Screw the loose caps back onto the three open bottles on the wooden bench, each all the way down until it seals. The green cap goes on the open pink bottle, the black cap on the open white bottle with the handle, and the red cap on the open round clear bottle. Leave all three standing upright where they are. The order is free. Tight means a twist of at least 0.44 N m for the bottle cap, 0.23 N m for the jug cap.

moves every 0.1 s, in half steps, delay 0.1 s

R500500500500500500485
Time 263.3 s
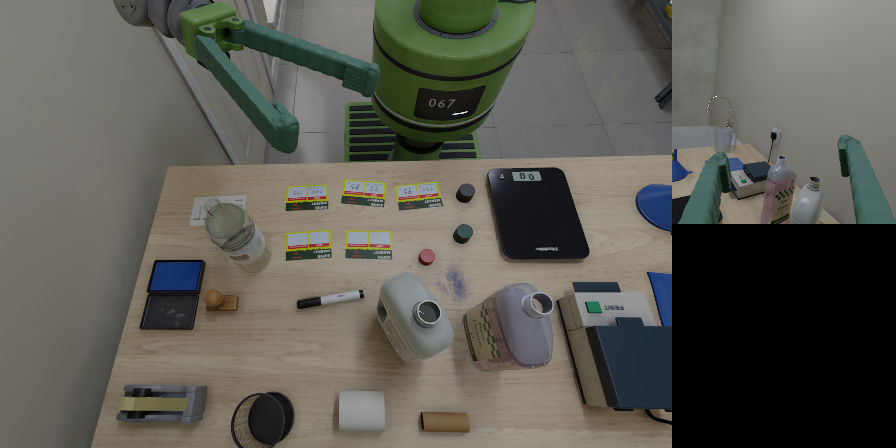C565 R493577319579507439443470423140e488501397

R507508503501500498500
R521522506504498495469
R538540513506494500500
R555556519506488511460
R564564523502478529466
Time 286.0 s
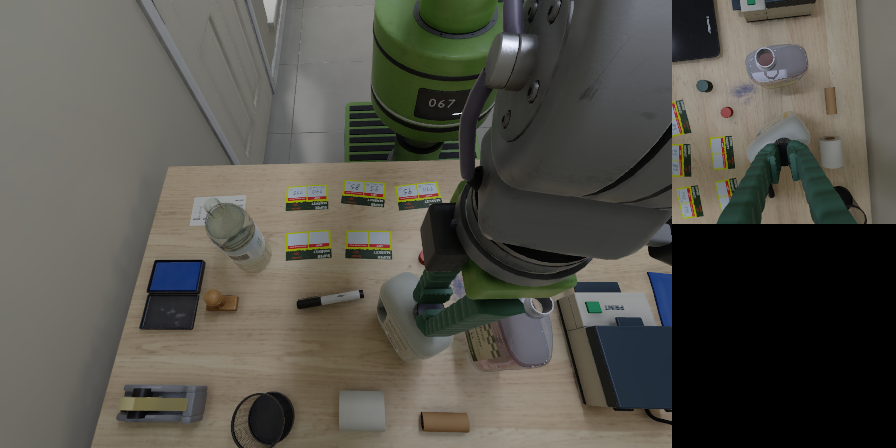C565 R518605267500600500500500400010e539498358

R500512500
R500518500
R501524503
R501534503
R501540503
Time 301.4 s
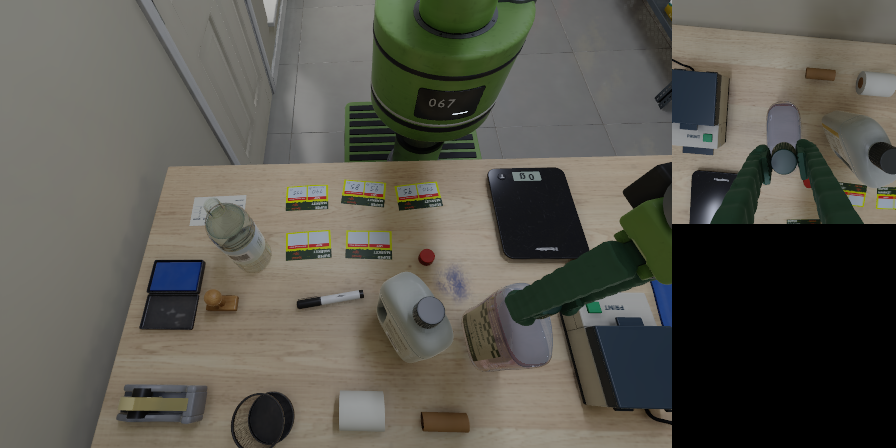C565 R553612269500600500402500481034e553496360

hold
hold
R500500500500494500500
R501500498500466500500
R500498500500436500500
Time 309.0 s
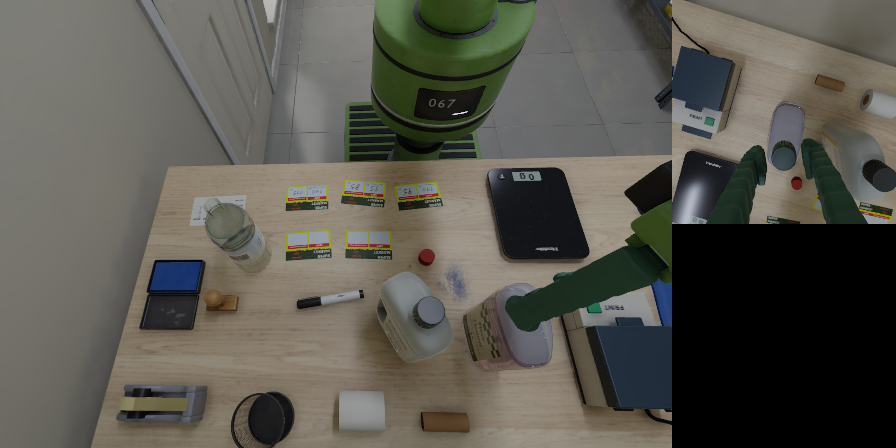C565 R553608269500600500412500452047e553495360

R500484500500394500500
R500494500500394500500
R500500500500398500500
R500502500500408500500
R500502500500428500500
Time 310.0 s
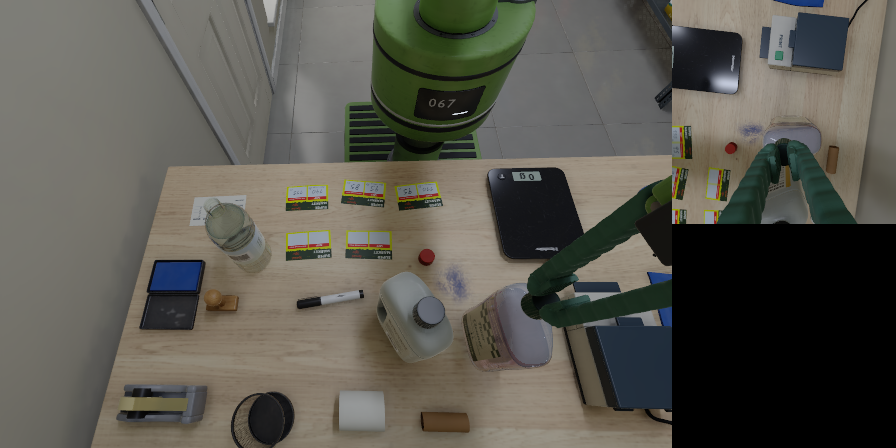C565 R553605269500600500522500402010e554494361

R500520500
R499528502
R501538503
R501546503
hold
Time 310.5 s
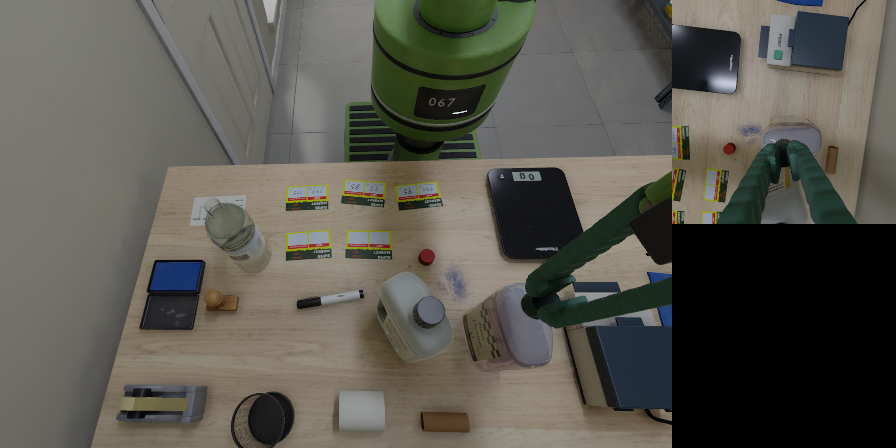C565 R553606269500600499522499402010e554494361

hold
R500554504
R500562504503508499500
R500562504503546499500
R499564504503584499500
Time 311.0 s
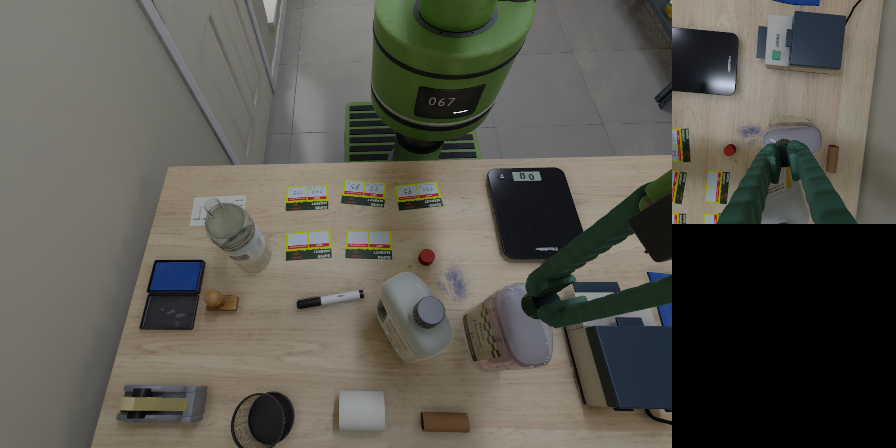C565 R553606269500600499515499401010e554494361

R499564504503602499500
R500564504503606499500
R500564504504606500500
R500564504504606500500
R500564504503608499500
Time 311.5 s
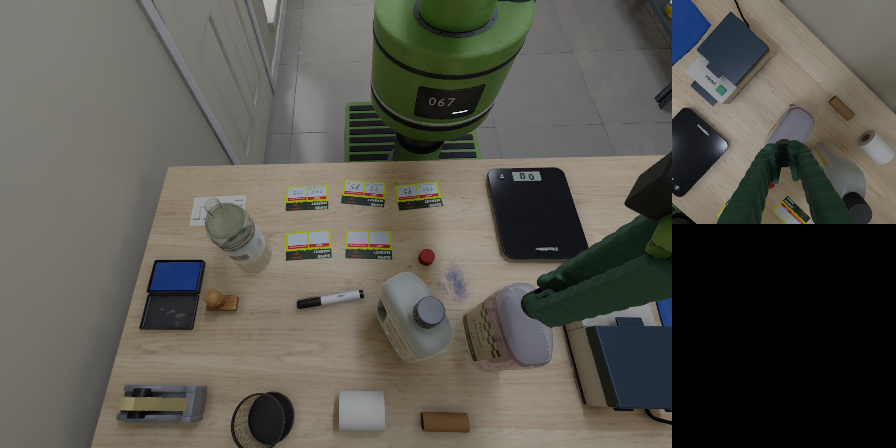C565 R553606269500600499428500431010e554495361

R500564504503600499500
R500562504504564500500
R500564504
hold
hold
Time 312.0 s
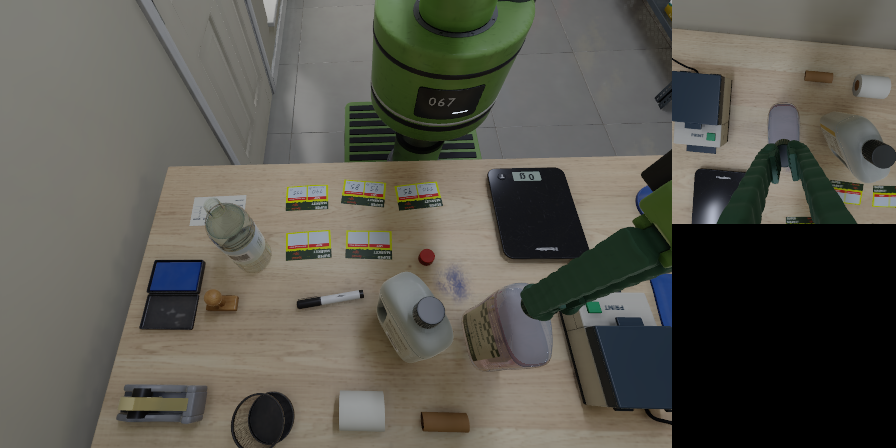C565 R553606269500600498402500479010e553494361

R501548503
R501530503
R499508502
R499488504
R490474520500494500500
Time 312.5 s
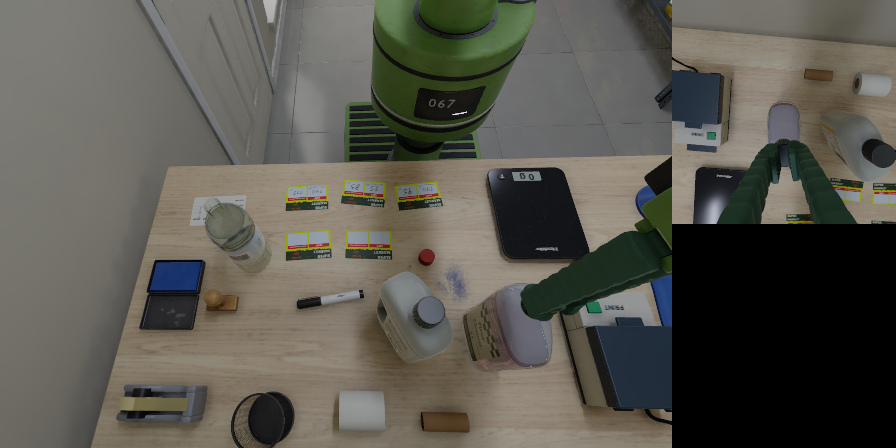C565 R553606269500600500402500480010e553495361

R480470541498478499510
R467478562500456500500
R460488575502436501521
R458512580502422501500
R458536580500416500527
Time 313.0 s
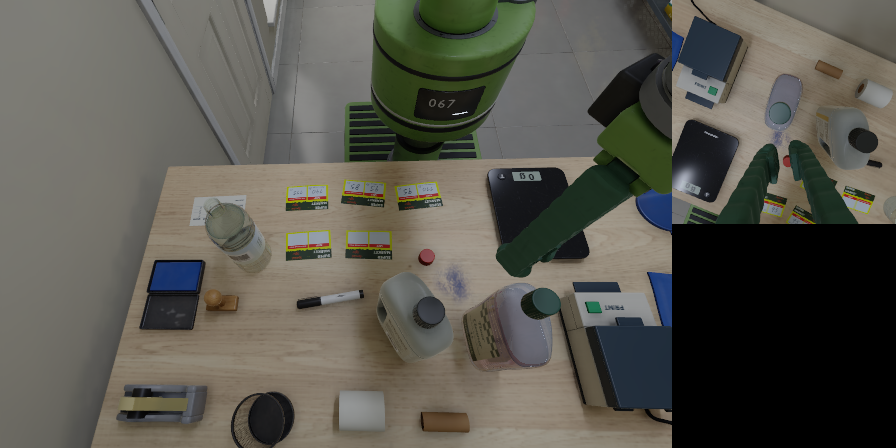C565 R545601284500600499417500444018e551486373

R462560569502414501500
R469576557502412501521
R476588546502410501500
R481594538501408503514
R485598528501408503500
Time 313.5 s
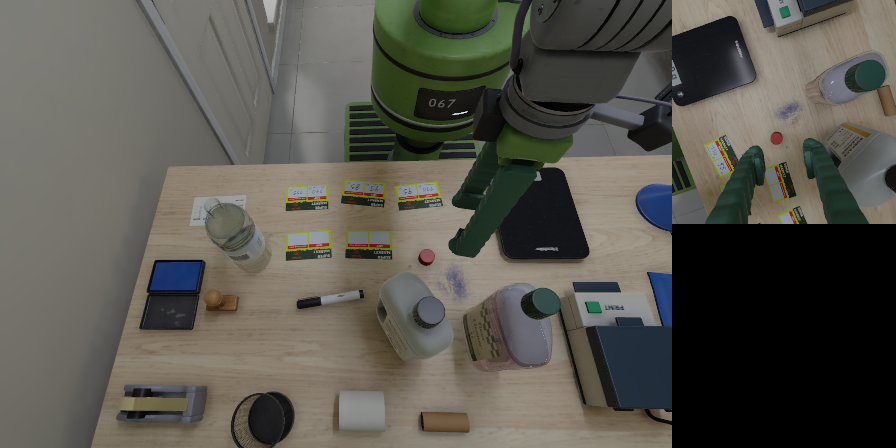C565 R536620301501600500487500401053e548483380

R489600522500408500500
R492600516500408500500
R493594512499412502500
R497582507499430502500
R498568506498450499500
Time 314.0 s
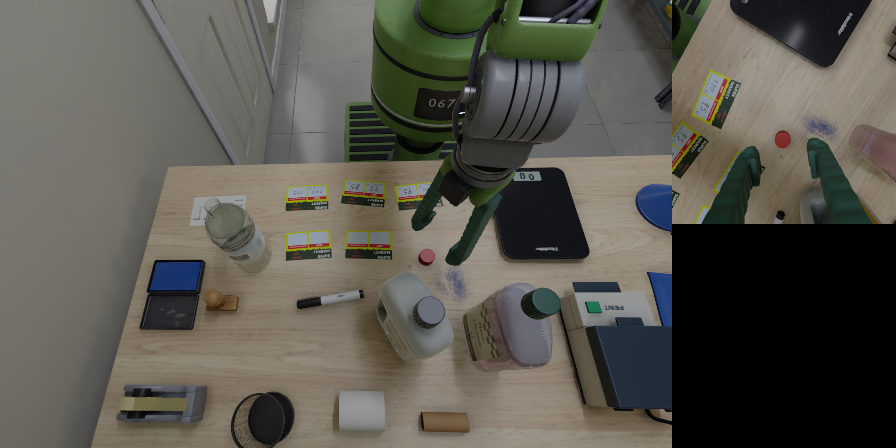C565 R534647306500600501566500425062e544490368

R499550504498472499500
R499534502500490500500
R502516501
hold
hold
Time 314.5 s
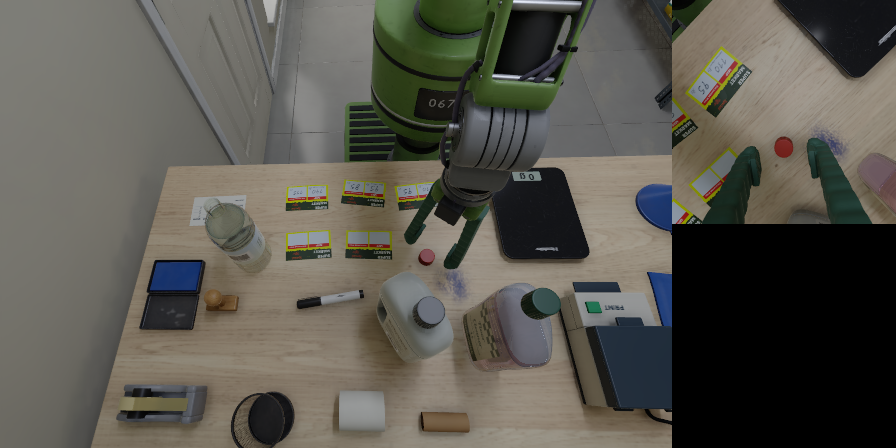C565 R534657306500600501578500438062e543496361

hold
R499516497
R498532499500500500489
R498544499
R498552499498500499483
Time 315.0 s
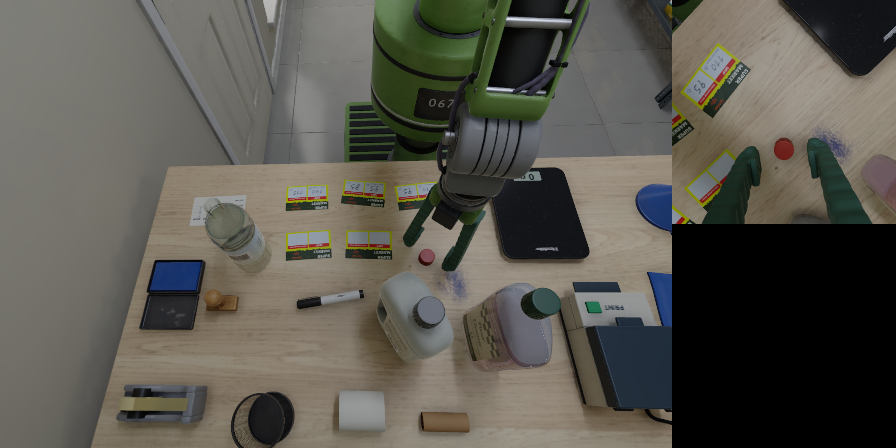C565 R533662306500600501578500438062e542497358

R499546497
R500534500499500502500
R502518501
hold
hold
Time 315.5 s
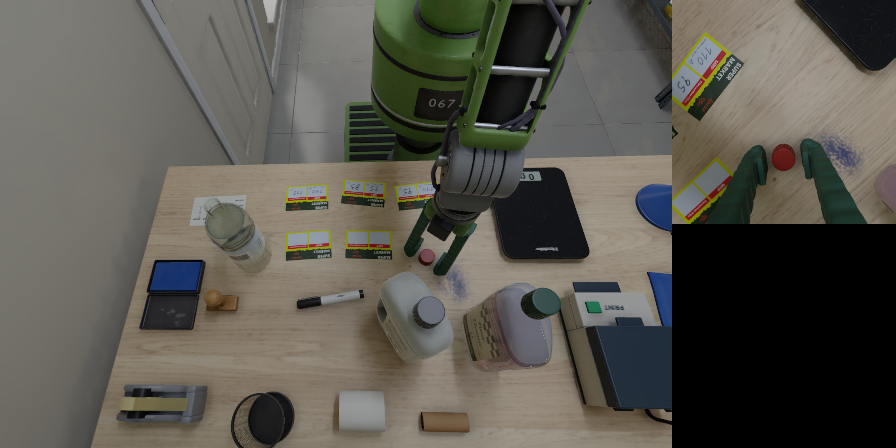C565 R534671306500600500578500438045e541504352

R500500500500500500460
R500500500500500500460
R500500500500500500460
hold
hold
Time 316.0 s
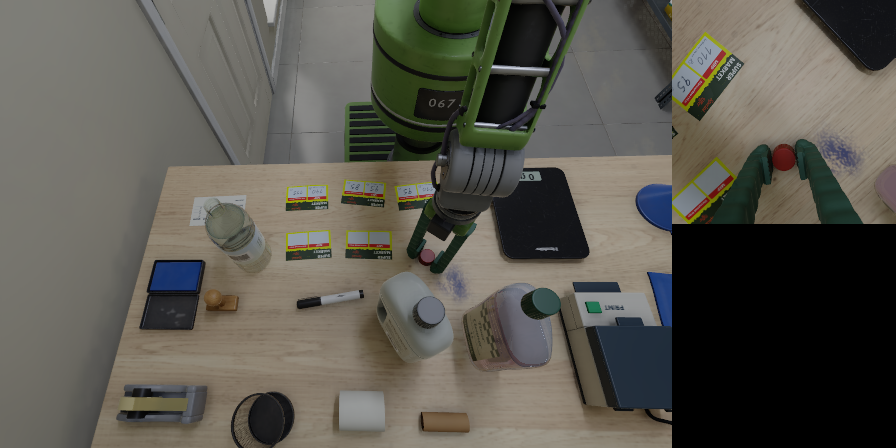C565 R533671306500600500578500438031e541504352

hold
hold
hold
hold
hold
R497488501
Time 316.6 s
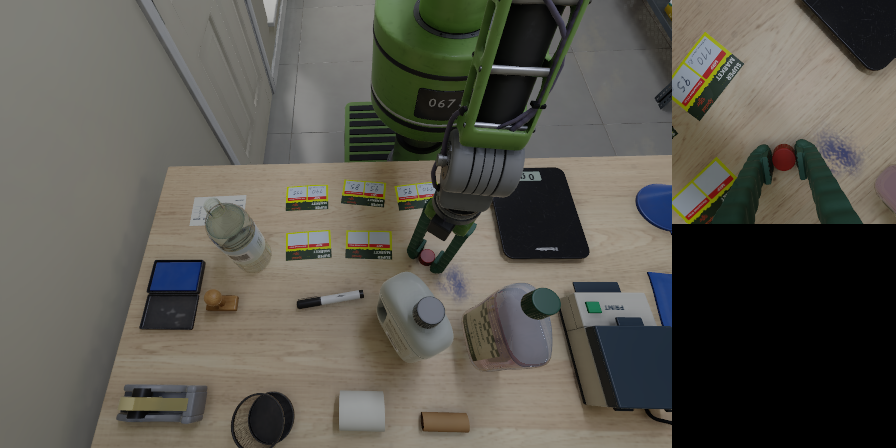C565 R533671306500600500578500438030e541504352

R496472500
R493454502
R487442501500498500500
R475428503501486498500
R466420504503472499500
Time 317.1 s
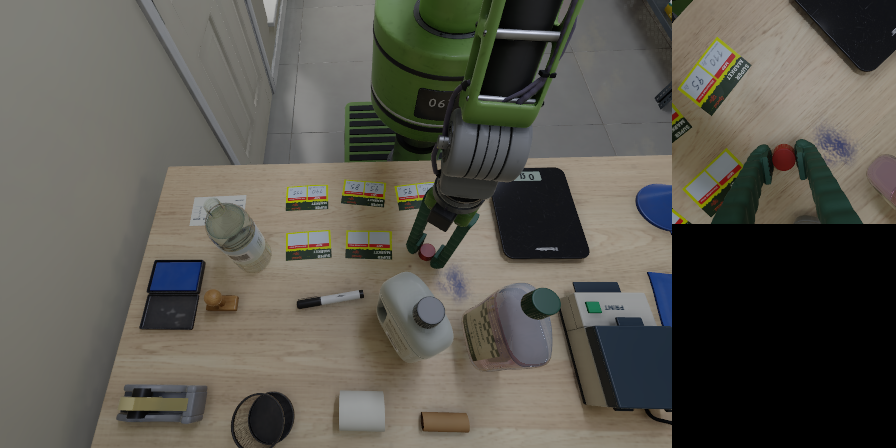C565 R532662306500600499579500438030e541498358

R458416503502452501500
R454416503502436501500
R447420505502426501500
R440424507501418503500
R436428505501416503500
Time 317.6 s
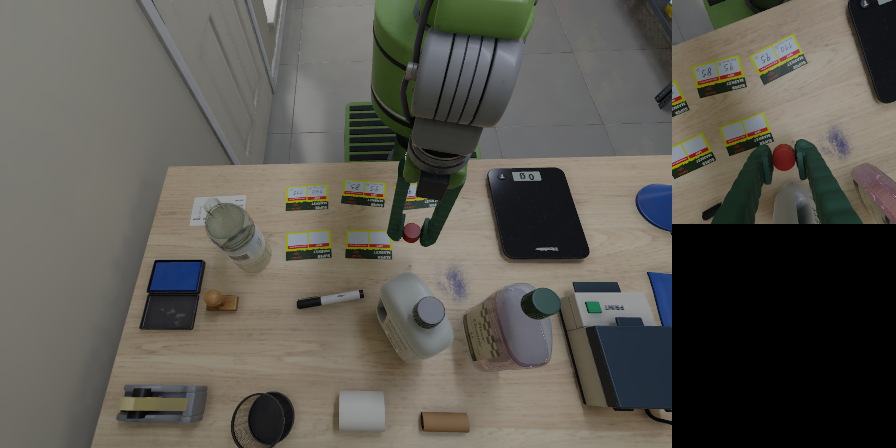C565 R520639308501600500599499483030e538488373

R431430505502418501500
R426436508502418501500
R422442508501418503500
R420446507501420503500
R417450509501420503500
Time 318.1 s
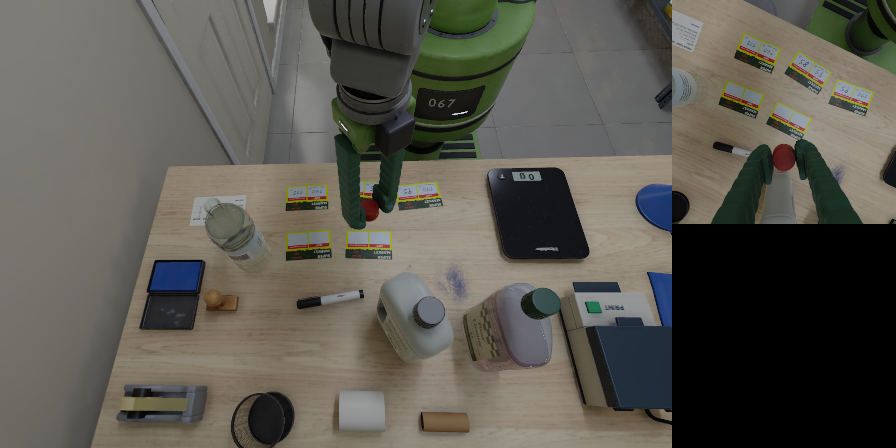C565 R500620309501600500581499558030e534484382

R413458509499418502500
R411464508499418502500
R408468509501420503500
R406474509501420503500
R406480509499418502500
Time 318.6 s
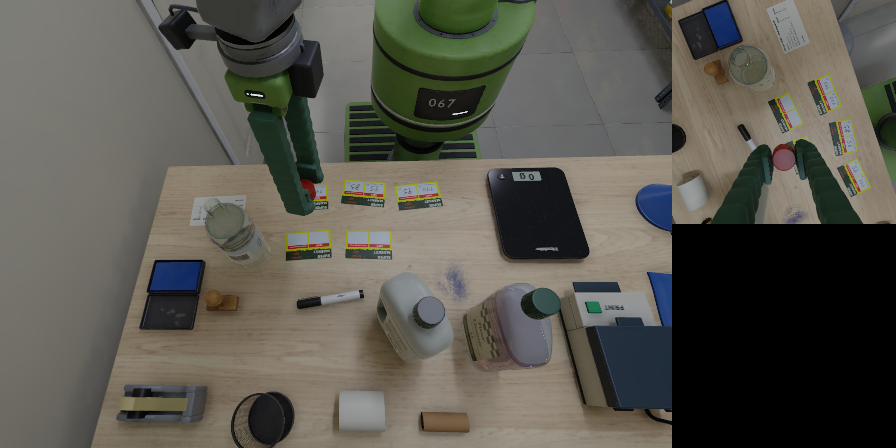C565 R476608312501600500517500599030e525485384

R411488508499420502500
R424492507501430503500
R438496504501442503500
R455498504499460502500
R469498503499478502500
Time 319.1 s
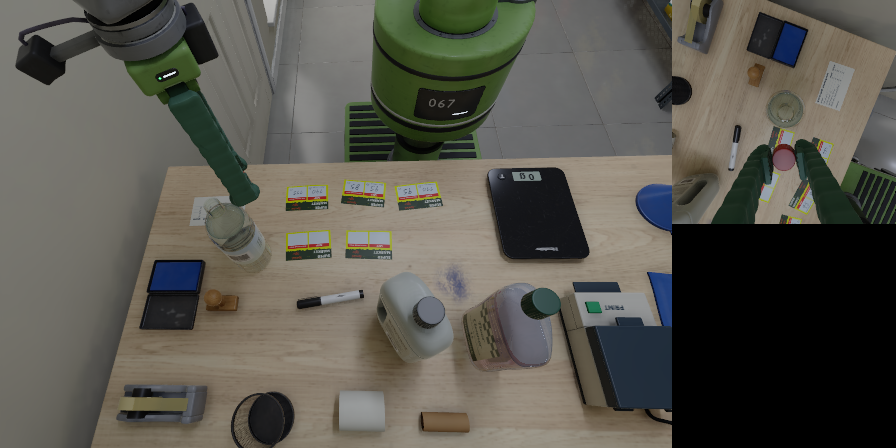C565 R454605314501600501450500587030e514491381

R486500503499490502500
hold
hold
hold
R491502495
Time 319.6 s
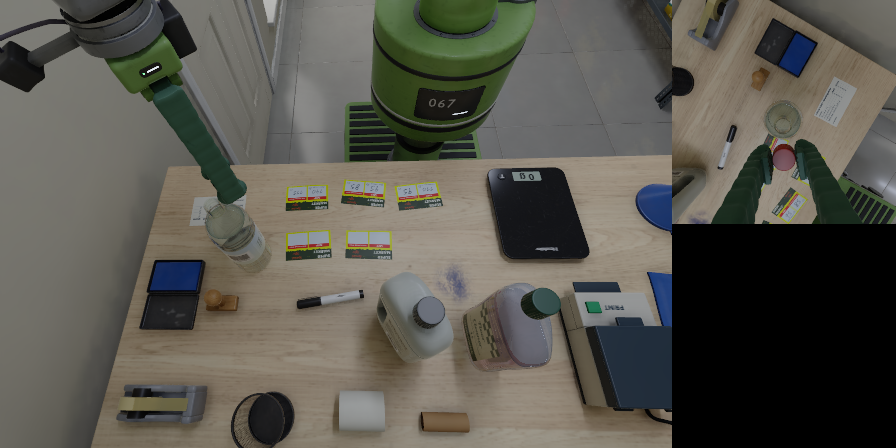C565 R449605315500600500441500581030e512492381

R485506490
R474510484500502500500
R469512481
R472514485
R480514490499502502500
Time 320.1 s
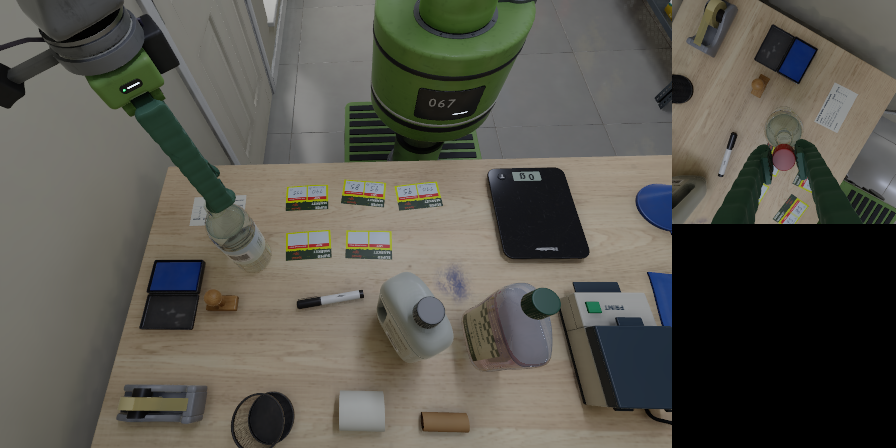C565 R444606311500600501442500582030e508496378

R491514495
R499514497
R500516500
R500514500
R500514500
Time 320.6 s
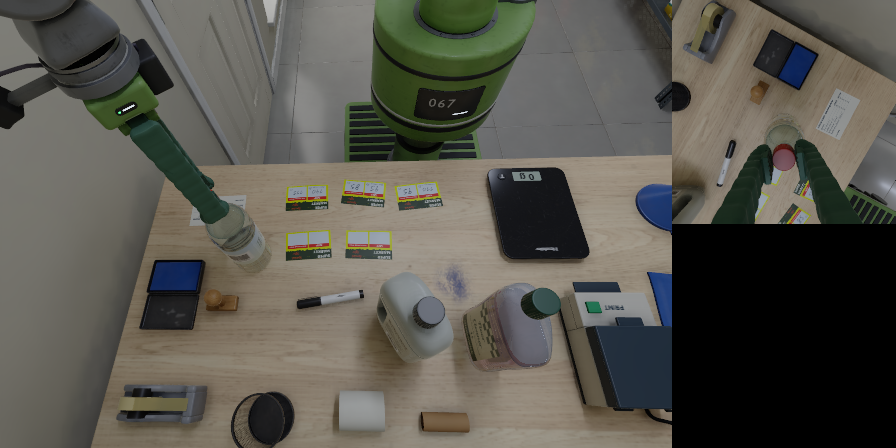C565 R442611310500600500443500582030e506498376

R500514500
R500512500
R500510500
R500508500500500500500
hold
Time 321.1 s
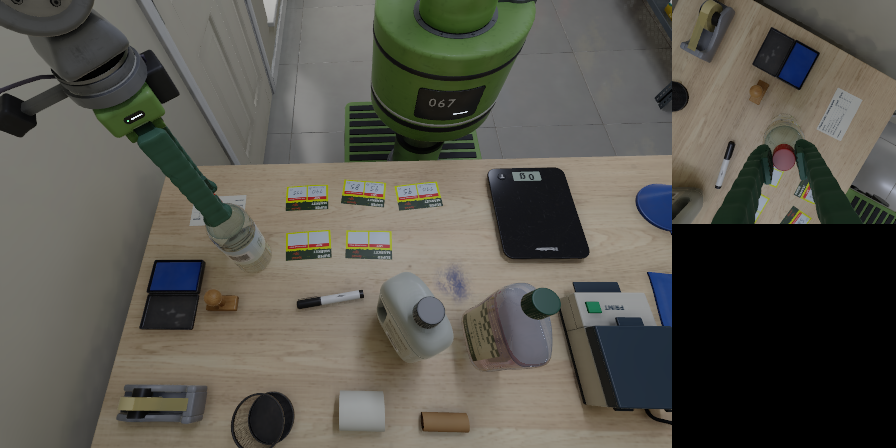C565 R442613310500600500443500582030e505499375

hold
R500510500500532500500
R500510500500568500500
R500510500500590500500
R501510498501602498500
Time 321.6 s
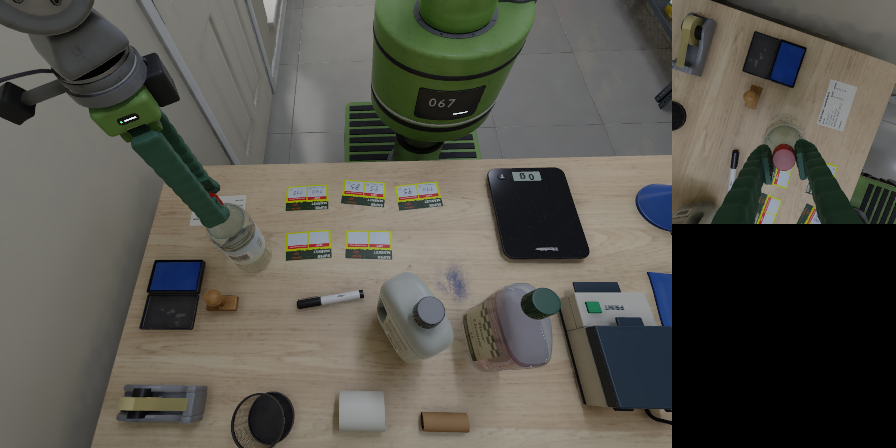C565 R442613310500600500465500594030e505499375

R501510498501610498500
R501510498500612500500
R500510500500610500500
R500510500501610498500
R501510498500610500500
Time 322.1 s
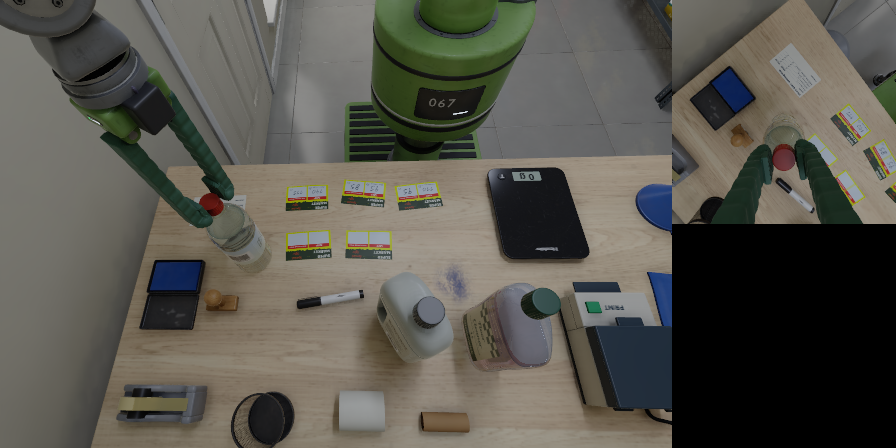C565 R442613310500600500561500579030e505499375

R501510498500610500500
R500510500500610500500
R498510499500612500500
R500510500500612500500
R500510500500610500500
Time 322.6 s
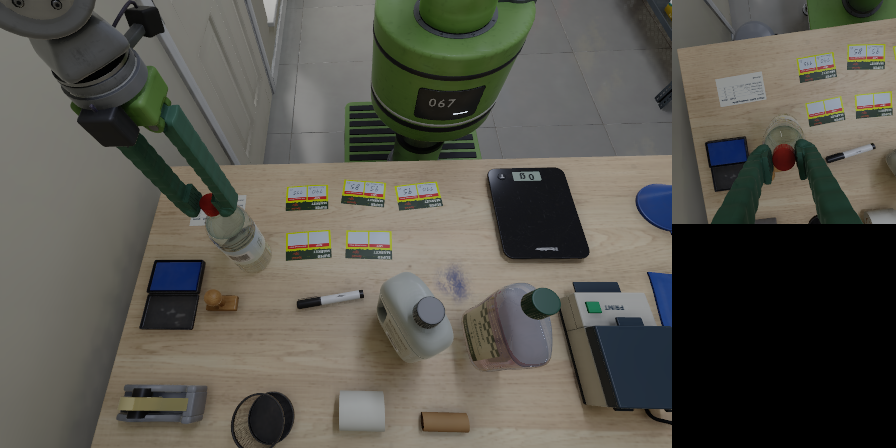C565 R442613310500600500599500487030e505499375

R500510500500610500500
R500510500500610500500
R500510500500610500500
R500510500500612500500
R500510500500612500500
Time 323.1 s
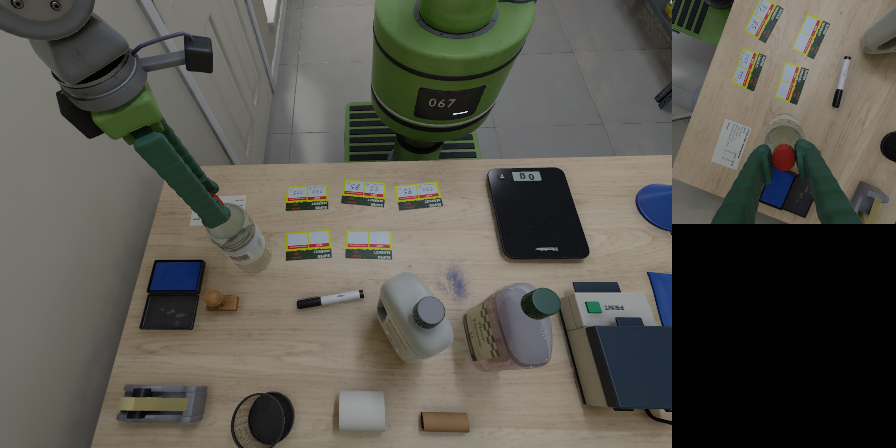C565 R442614310500600500539500408030e505499375

R500510500500610500500
R500510500500610500500
R500510500500610500500
R500510500500610500500
R500510500500612500500
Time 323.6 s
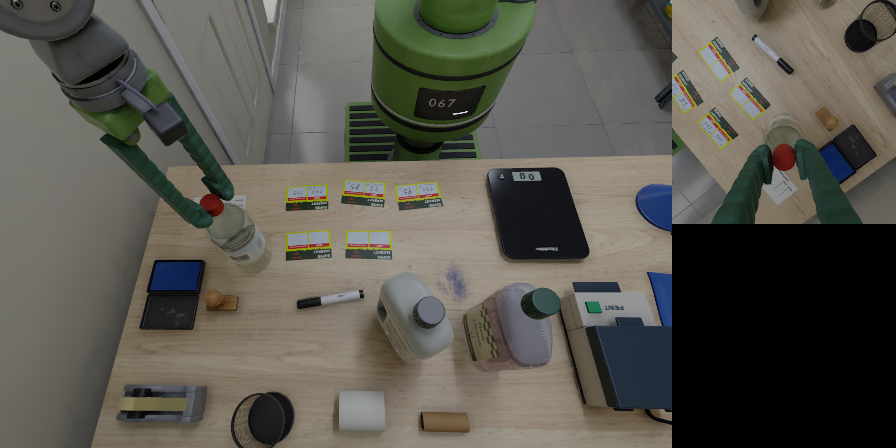C565 R442614310500600500440500420030e505499375

R500510500500612500500
R500510500500610500500
R500510500500610500500
R500510500500606500500
R500506500500582500500
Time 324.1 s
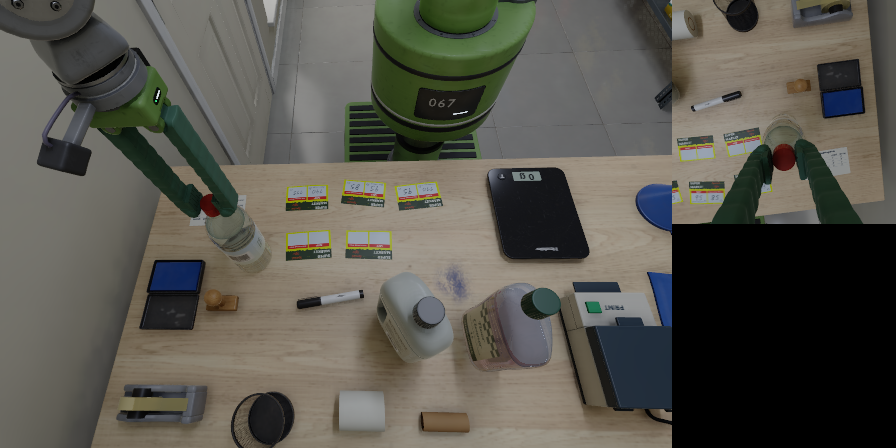C565 R442614310500600500401500512030e505499375

R500502500500556500514
R500502500500530500500
hold
hold
hold
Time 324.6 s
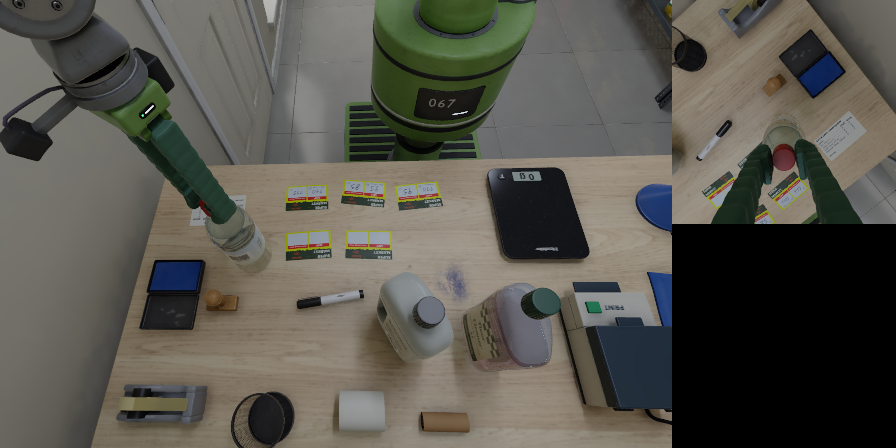C565 R442614310500600500416500555031e505499375

hold
R500500500500494500500
R501500498500466500500
R501500498500436500500
R500500500500412500500
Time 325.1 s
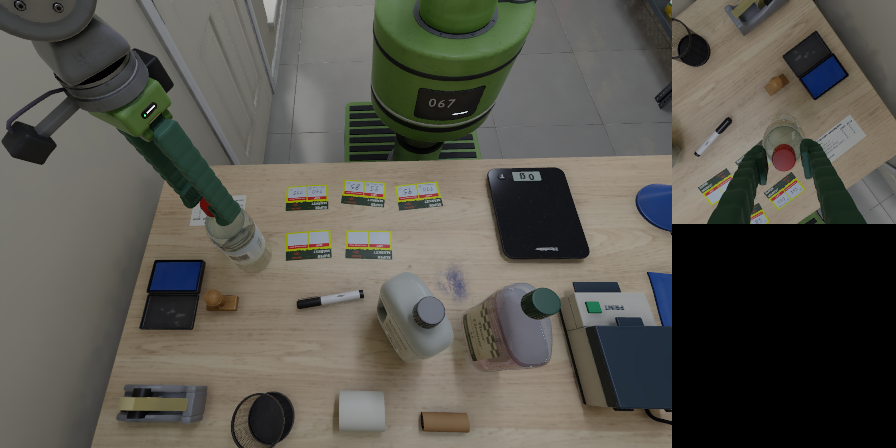C565 R442614310500600500411500545044e505499375

R500500500500396500500
R498500499500390500500
R500500500500388500500
R500500500500388500500
R500500500500388500500
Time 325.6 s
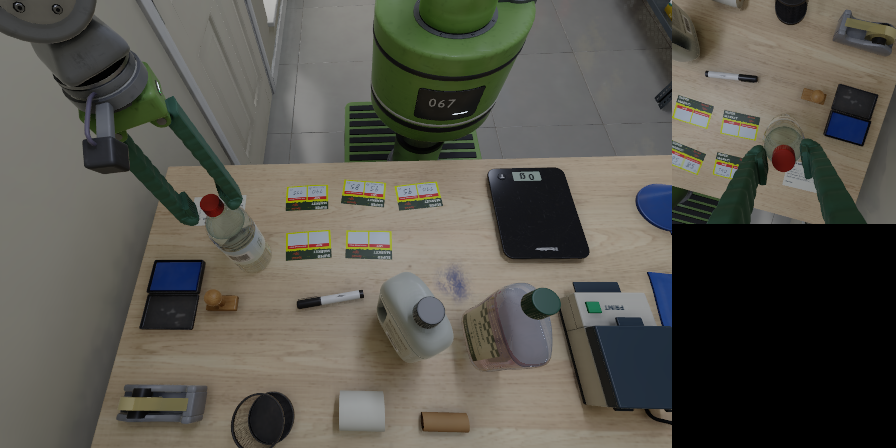C565 R442614310500600500412500452044e505499375

R500500500500388500500
R500500500500390500500
R500500500500390500500
R500500500500388500500
R500500500500388500500
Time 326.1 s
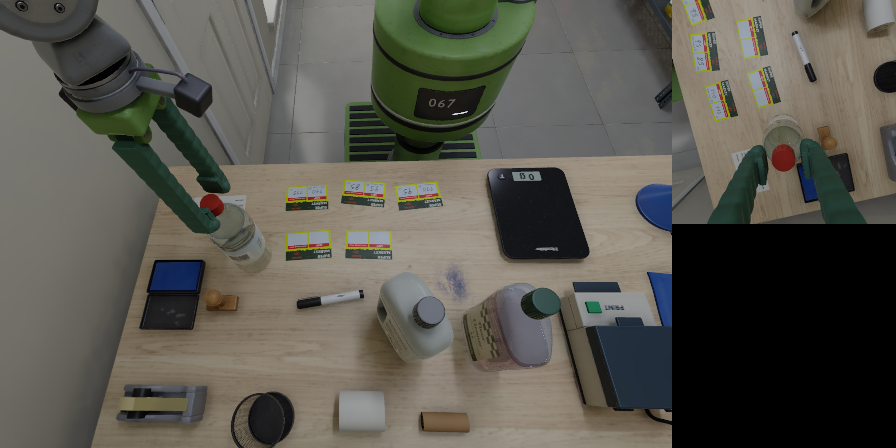C565 R442614310500600500500500400044e505499375

R500500500500390500500
R500500500500390500500
R500500500500388500500
R500500500502388501500
R499500502502388501500
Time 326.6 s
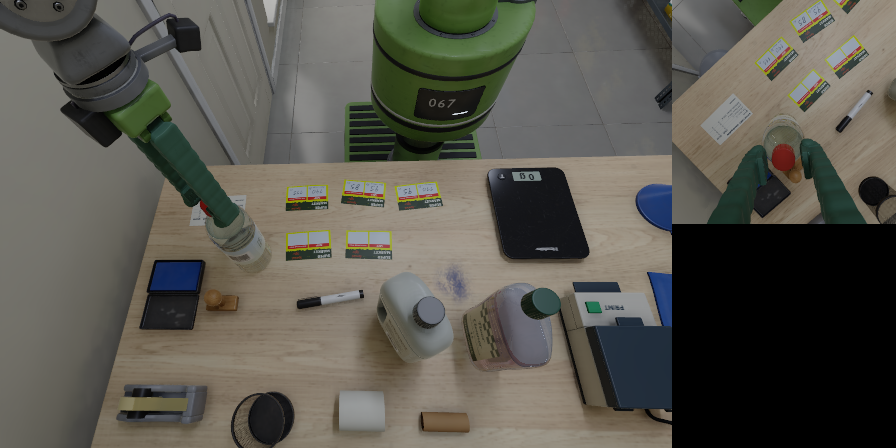C565 R442614310500600499587500452044e505499375

R500500500500388500500
R500500500500390500500
R500500500500390500500
R500500500500388500500
R500500500500388500500
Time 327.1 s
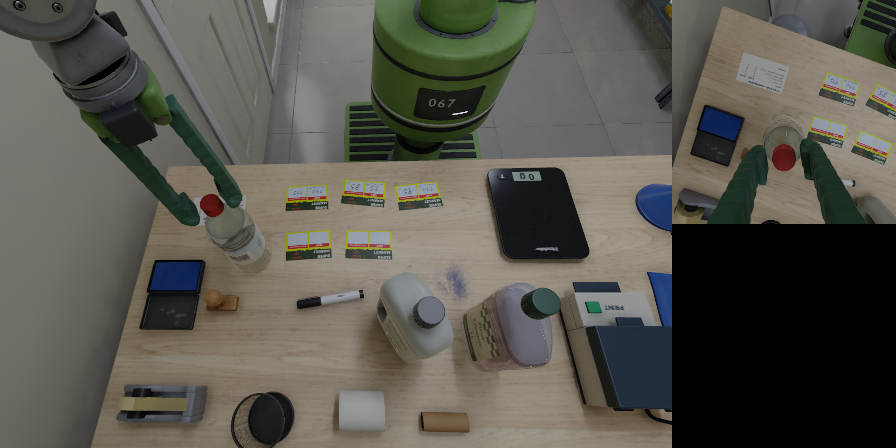C565 R442614310500600500585500553044e505499375

R500500500500394500496
R500500500500418500500
R500500500500446500460
R500500500500472500460
R500500500500492500460
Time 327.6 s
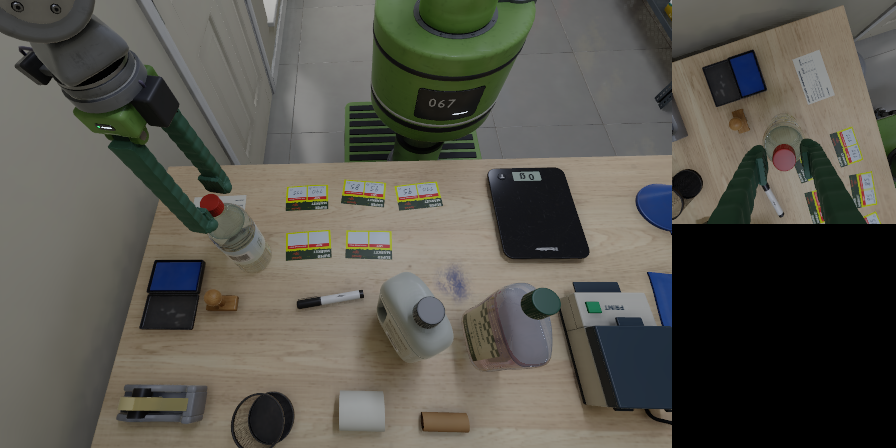C565 R442614310500600500516500599043e505499375

R500500500500500500464
hold
hold
hold
hold
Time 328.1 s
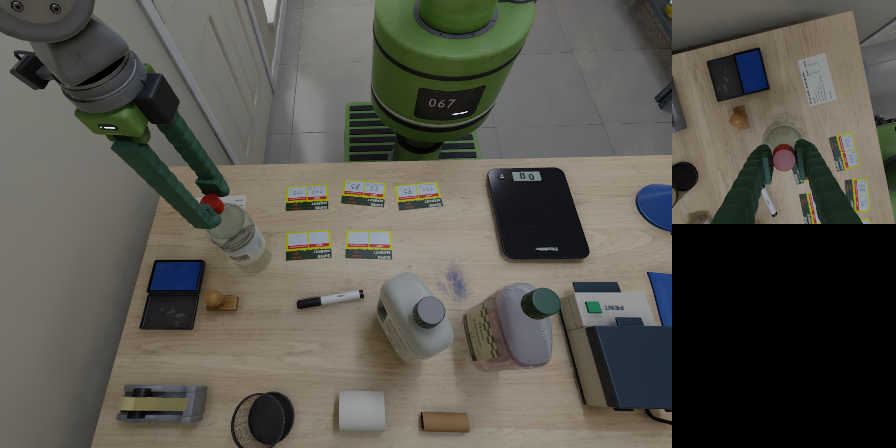C565 R442614310500600500512500599030e505499375

hold
hold
R500504500
R500508500500506500500
R500510500500534500500
R500510500500564500500
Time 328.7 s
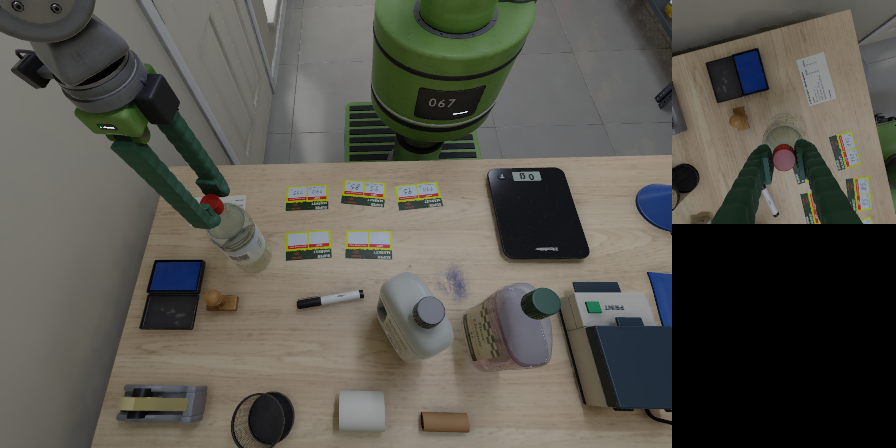C565 R442614310500600500518500598029e505500375

R500510500500590500500
R500510500500606500500
R500510500500612500500
R500510500500612500500
R500510500500612500500
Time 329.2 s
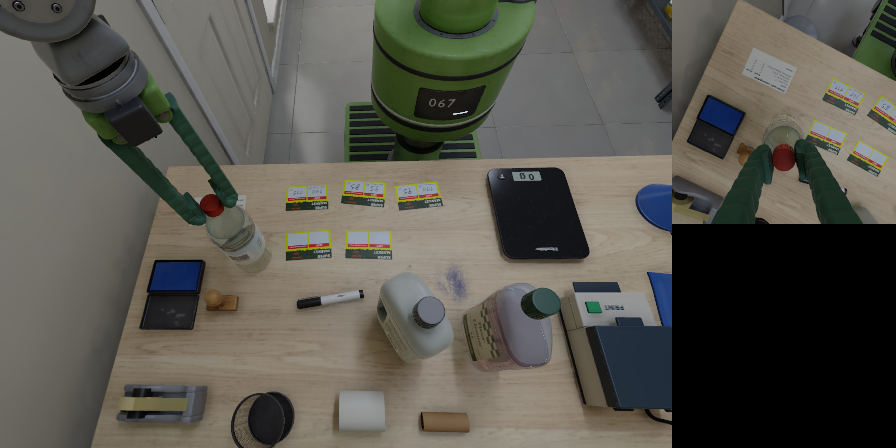C565 R442614310500600500589500546029e505500375

R500510500500612500500
R500510500500614500500
R500510500500614500500
R500510500500612500500
R500510500500612500500
